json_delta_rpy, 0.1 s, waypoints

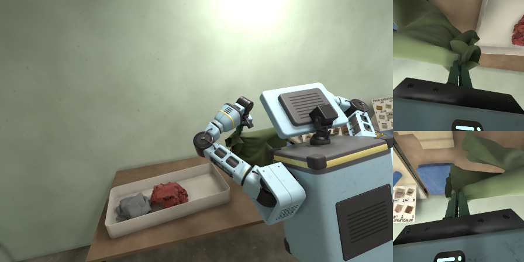R 472 -188 421, 38 -4 -92, -6 100 -7, 4. L 506 131 421, 38 -4 -92, 19 98 3, 5. Base. Camera -428 635 906, 89 -23 -40, -29 -95 -9

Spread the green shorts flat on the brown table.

{"right": {"position": {"x": -0.1, "y": 0.0, "z": 0.7}, "rotation": {"roll": 0.0, "pitch": -0.1, "yaw": -0.4}, "grip": 0.00}, "left": {"position": {"x": 0.4, "y": 0.1, "z": -0.6}, "rotation": {"roll": 0.3, "pitch": -0.1, "yaw": -0.4}, "grip": 0.00}, "base": {"forward": -0.6, "left": 0.1, "turn_left": 0.0}}
